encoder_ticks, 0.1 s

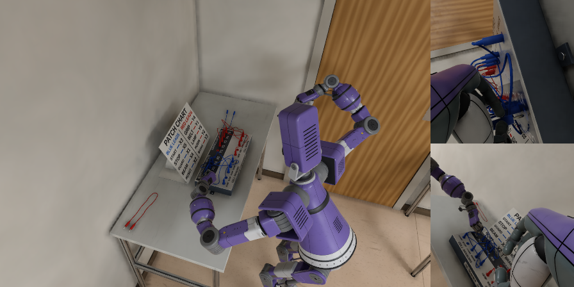R joints 98 112 -39 105 147 -85 -42, 290 -380 419, 16 22 -96, 58 77 27, 10, tips 17 29 107, 18 65 107, 6 43 75, -10 41 66. L joints 76 42 -66 89 117 -27 -134, 600 37 88, 81 -40 -42, 44 90 -1, 1, tips 16 -34 107, 18 -56 109, 7 -45 63, -10 -43 56. Torso joints 441. Base. Camera -159 900 1466, 44 -56 -70, -79 -61 -1
3167,3326,1608,3247,3717,1083,1575,10,17,29,107,18,65,107,6,43,75,-10,41,66,2910,2523,1297,3062,3383,1737,521,1,16,-34,107,18,-56,109,7,-45,63,-10,-43,56,441,0,0,2048

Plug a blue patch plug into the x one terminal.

3167,3326,1608,3247,3717,1083,1575,10,17,29,107,18,65,107,5,43,74,-10,41,65,2900,2521,1305,3056,3387,1732,508,0,18,-44,102,20,-47,104,7,-45,63,-10,-43,56,441,0,0,2048
